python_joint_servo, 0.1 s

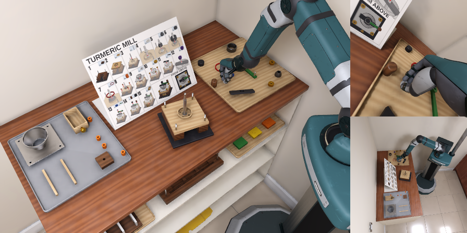R joints 69 62 98 -17 0, 281 -543 22, 0 0 -100, 35 -94 0, 6, tips 15 35 123, 21 54 124, 4 59 125. Torso joints 861. Base. Camera 516 454 1029, -1 -62 -78, -100 3 -1
arm.servo_j([1.209, 1.082, 1.716, -0.304, 0.001])
arm.gripper.move(0.006)
arm.move_thumb(0.015, 0.035, 0.123)
arm.move_index(0.021, 0.054, 0.124)
arm.move_middle(0.004, 0.059, 0.125)
torso.move(0.861)
base.move(0.000, 0.000, 0.000)

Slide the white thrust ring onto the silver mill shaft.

arm.servo_j([1.209, 1.080, 1.717, -0.305, 0.001])
arm.gripper.move(0.000)
arm.move_thumb(0.016, 0.040, 0.122)
arm.move_index(0.020, 0.052, 0.124)
arm.move_middle(0.004, 0.057, 0.124)
